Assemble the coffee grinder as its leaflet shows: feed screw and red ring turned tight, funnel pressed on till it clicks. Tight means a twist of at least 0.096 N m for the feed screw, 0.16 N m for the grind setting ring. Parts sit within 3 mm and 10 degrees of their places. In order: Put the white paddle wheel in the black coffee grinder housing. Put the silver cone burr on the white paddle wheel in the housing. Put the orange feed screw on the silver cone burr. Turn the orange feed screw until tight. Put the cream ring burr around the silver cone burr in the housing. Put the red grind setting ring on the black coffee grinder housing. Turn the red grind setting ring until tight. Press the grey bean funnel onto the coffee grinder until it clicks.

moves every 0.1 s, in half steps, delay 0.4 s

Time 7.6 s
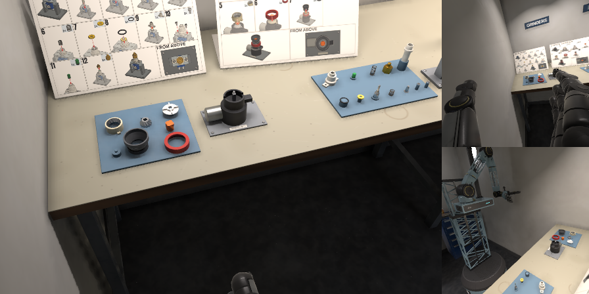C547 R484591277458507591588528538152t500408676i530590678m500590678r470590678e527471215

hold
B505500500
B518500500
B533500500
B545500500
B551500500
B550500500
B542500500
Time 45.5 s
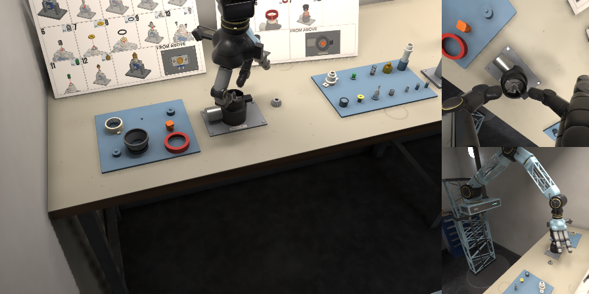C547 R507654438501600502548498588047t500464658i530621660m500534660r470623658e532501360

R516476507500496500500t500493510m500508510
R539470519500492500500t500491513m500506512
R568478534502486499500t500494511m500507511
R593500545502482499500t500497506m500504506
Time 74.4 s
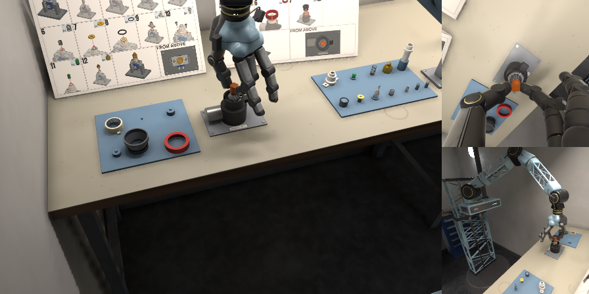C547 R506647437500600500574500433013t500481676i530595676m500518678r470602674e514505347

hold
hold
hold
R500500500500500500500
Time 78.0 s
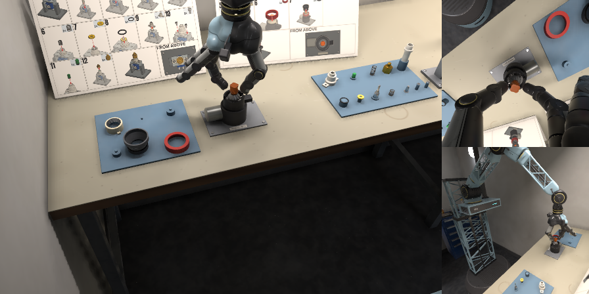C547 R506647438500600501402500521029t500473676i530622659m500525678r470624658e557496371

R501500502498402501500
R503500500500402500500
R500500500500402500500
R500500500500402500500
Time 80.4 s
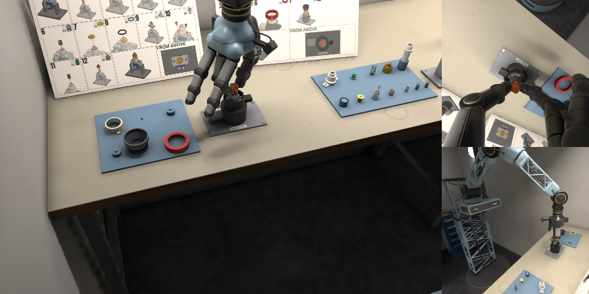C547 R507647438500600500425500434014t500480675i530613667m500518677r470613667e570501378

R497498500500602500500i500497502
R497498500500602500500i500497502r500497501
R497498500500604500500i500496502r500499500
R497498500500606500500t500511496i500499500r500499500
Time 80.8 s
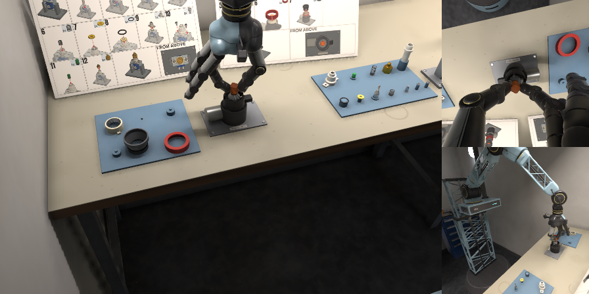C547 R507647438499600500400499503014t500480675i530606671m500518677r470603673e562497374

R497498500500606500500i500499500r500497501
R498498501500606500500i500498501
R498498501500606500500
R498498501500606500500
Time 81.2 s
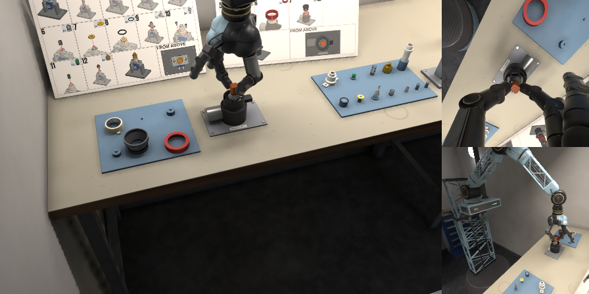C547 R507647438500600500430500572014t500480675i530600674m500517677r470598675e552496369

R498498501500606500500
R498498501502604499500
R498498501502602499500
R498498501500602500500
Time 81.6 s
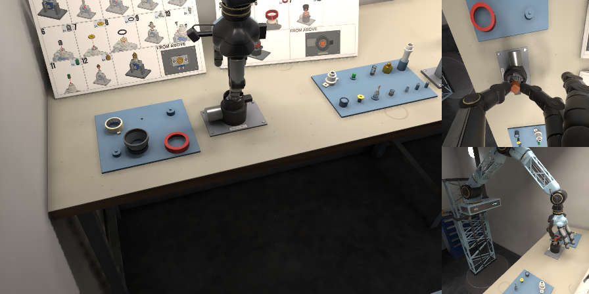C547 R507647438499600500502500600014t500480675i530599675m500517677r470595676e543496364

R498498501500602500500
R498498501500600500500
R498498501500600500500
R500498503500600500500
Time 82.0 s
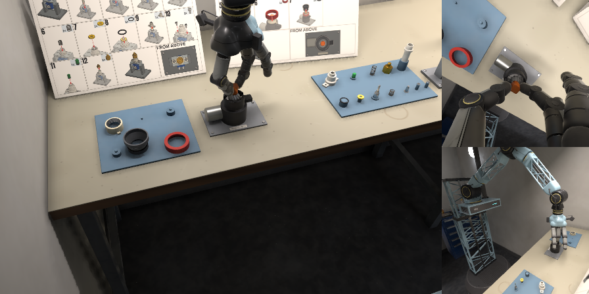C547 R507647438500600500571500571014t500480675i530598675m500517677r470595676e533497358

R500498503500598500500
R501498502500596500500
R501500502500596500500
R501498502500572500500
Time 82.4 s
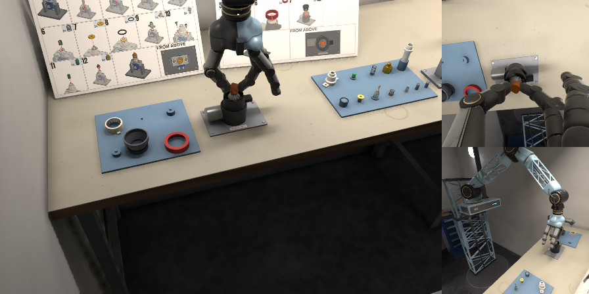C547 R507647438500600500600500504014t500481675i530598675m500518678r470595676e524500353

R500498500499534498500
hold
hold
Rt500509497i500499500r500499500
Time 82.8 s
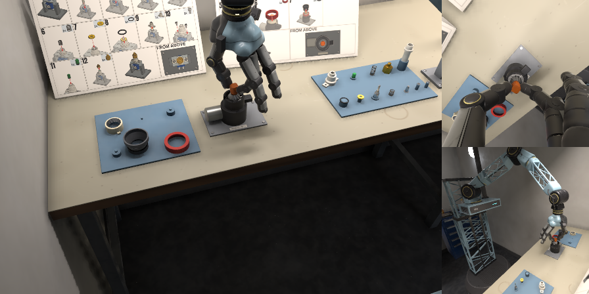C547 R507647438499600500579501438014t500481675i530598675m500519678r470595676e517504349

R501498502500500500500t500504498m500492497
R501498502500504500500t500499500i500501500m500500501r500501500
R500500500500506500500i500501500m500501500r500501500
R502500499500500500500t500499500
R502502499500468500500t500499500m500499499
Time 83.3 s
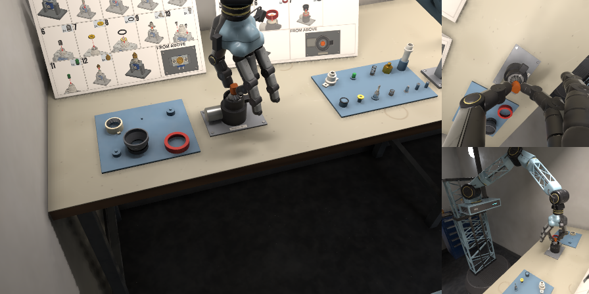C547 R507647438500600500573500432014t500481675i530598675m500519678r470595676e515506348

R502502499500436500500t500498500m500500499
R503500500500414500500t500494500i500503498m500504499r500503498
R500500500500404500500i500514492m500505499r500516491
R500498500500400500500t500495500i500520487m500503500r500520489
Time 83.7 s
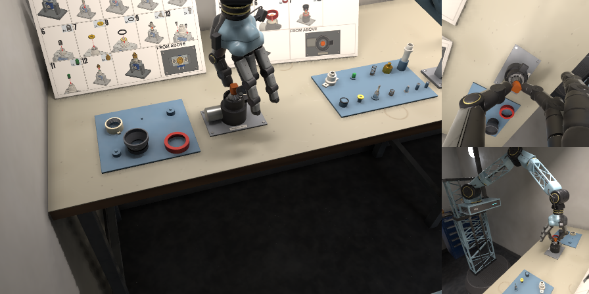C547 R507647438500600500571500430018t500480675i530599675m500521679r470596676e515506348

R502500499500400500500i500518487r500519488
R502500499500402500500i500510492r500514490
R500498500498402501500i500509492r500505495
R500498500498400501500r500505496
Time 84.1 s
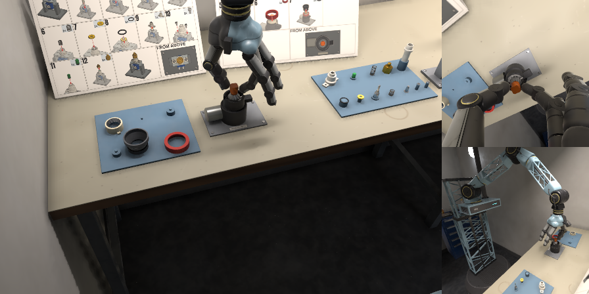C547 R507647438500600500598500480024t500476675i530603673m500524677r470600674e521502351

R500500500500398500500i500508493r500505496
R500500500500396500500i500503497
R499498498500396500500i500505496r500505496
R502498499498396501500i500502498
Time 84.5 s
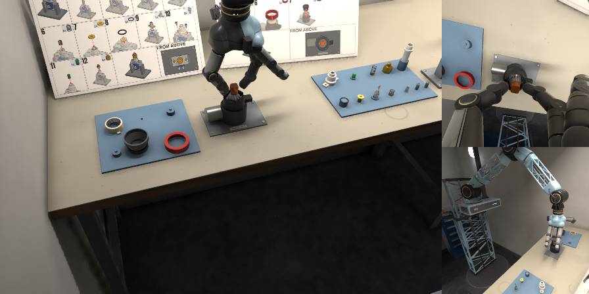C547 R507647438500600500586500551028t500473675i530618663m500525678r470618663e529499356

R502500499498396501500
R501500502500398500500
R500500500500398500500
R500500500500396500500
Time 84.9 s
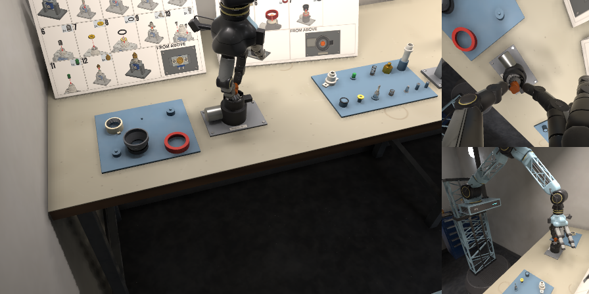C547 R506647438500600500527499596028t500473675i530623659m500525678r470622659e538496361

R503500500500396500500
R501500502500396500500
R500500500499398498500
R500500500499398498500
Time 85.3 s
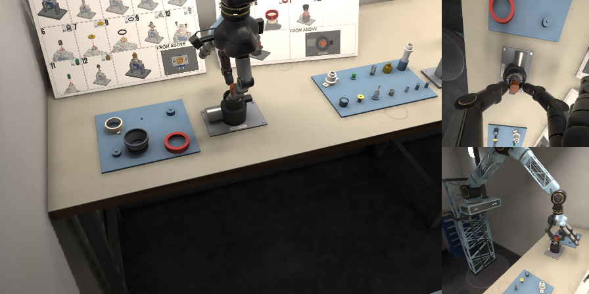C547 R506647438500600500453500588028t500473675i530624657m500525678r470624657e548496366

R502500499498396501500
R502500499498398501500
R500500500500400500500t500499501
R497500500500402500500
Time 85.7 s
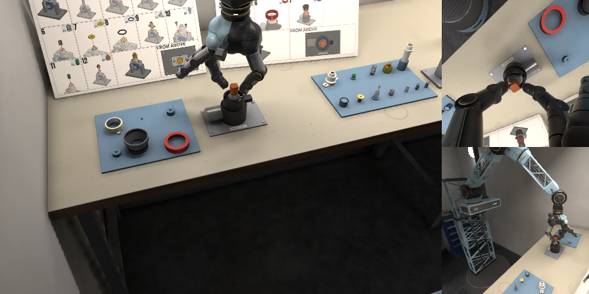C547 R506647438500600500405500530028t500473675i530624657m500525678r470624657e557497371

R499500498500402500500
R503500500500402500500
R501500502500402500500
R500500500499402498500
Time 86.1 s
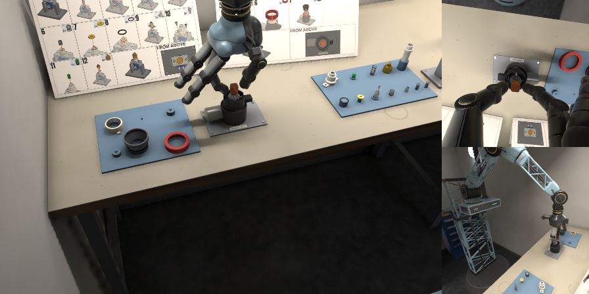C547 R506647438500600500410500456028t500473675i530624657m500525678r470624657e567499376

R500500500500404500500
R500500500500416500500
R500500500500452500500
hold
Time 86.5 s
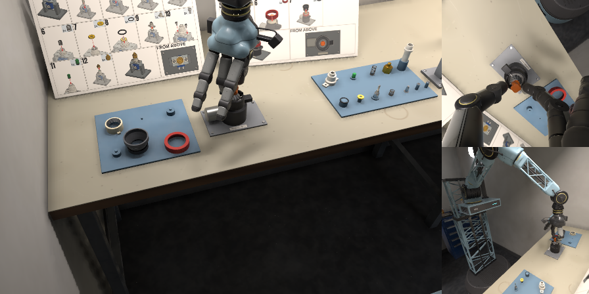C547 R506647438500600500462500407029t500472676i530624657m500525678r470624657e575503381

hold
hold
R502500499500504500500t500503500m500499501
R500500500500508500500t500507500m500495501
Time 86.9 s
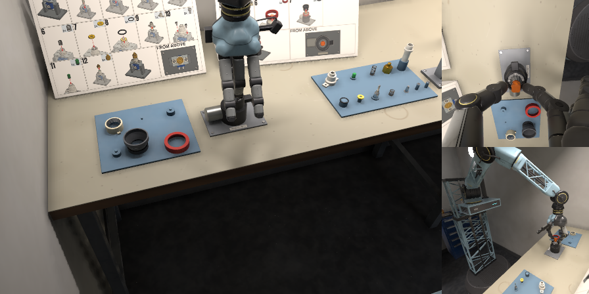C547 R506647438500600500518500402029t500472676i530624657m500525678r470624657e581507384

R500500500500514500500t500510500m500492500
R500500500500526500500t500506500
R502500499500554500500t500506500m500498500
R500498500500582500500t500502499m500496499
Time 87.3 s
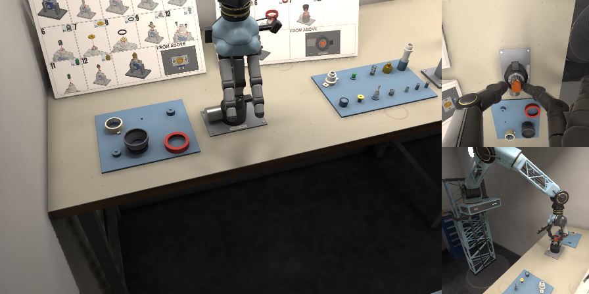C547 R506647438500600500518500402029t500473676i530624657m500525678r470624657e581506384

R499498498500594500500t500506497i500496504m500489496r500497503
R502500499500598500500t500510495i500493506m500483493r500493506
R502500499501598502500t500512495i500493506m500482492r500493506
R502498499501600502500i500492506r500492506
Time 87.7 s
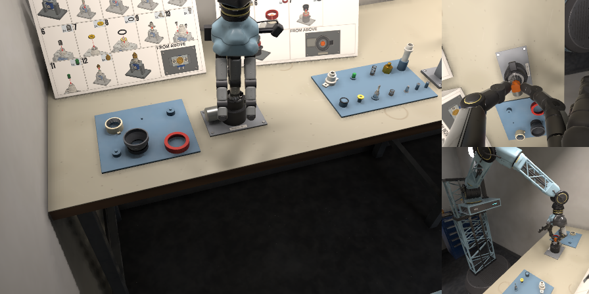C547 R507647438500600500495500400016t500480676i530624657m500520679r470624657e579505383

R502498499500600500500i500492506m500483493r500492506
R502498499500602500500i500492506r500492506
R502498499500602500500i500492505r500492505
R500498497500602500500i500492505r500492505
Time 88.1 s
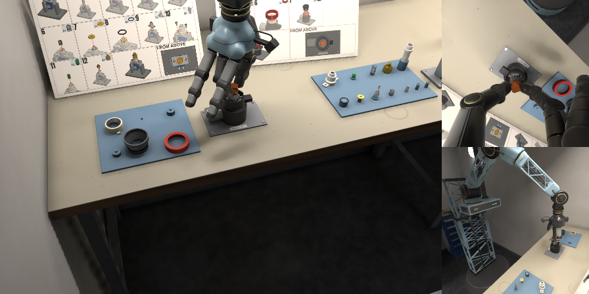C547 R506647438500600500431500427014t500481676i530619662m500518678r470619662e571501379

R500498497500602500500
R500498497500602500500i500493504r500493504
R497498497500604500500
R497498497500606500500
